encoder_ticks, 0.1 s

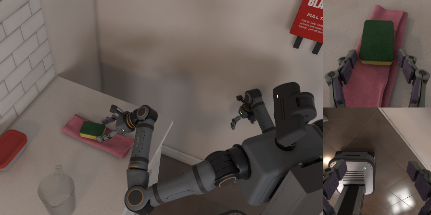R joints 12 0 97 0 -109 0, 476 -216 702, 0 0 -100, 0 -100 0, 106. L joints 5 64 121 15 -100 76, 488 518 959, 39 70 -60, 87 -48 0, 76. Torso joints 617. Camera -420 700 2177, 59 -29 -76, -37 -93 7
2182,2049,3154,2048,809,2048,106,2106,2773,3423,2222,908,2911,76,617

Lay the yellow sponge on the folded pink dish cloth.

2181,2049,3154,2049,809,2048,106,2155,2770,3447,2220,857,2880,76,617
